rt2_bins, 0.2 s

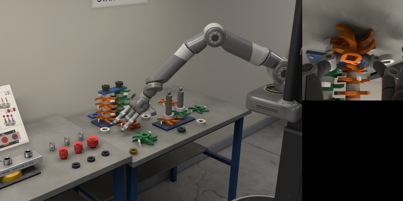R 702 443 46, 52 15 -84, -23 97 3, 44, tips 0 -37 175, 30 111 167, 0 30 177, -30 111 167. Base. Camera -705 1824 903, 63 -70 -35, -74 -67 1

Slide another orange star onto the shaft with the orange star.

0 127 127 142 128 128 126 211 128 128 128 128 124 131 128 128 128 128 124 131 128 128 128
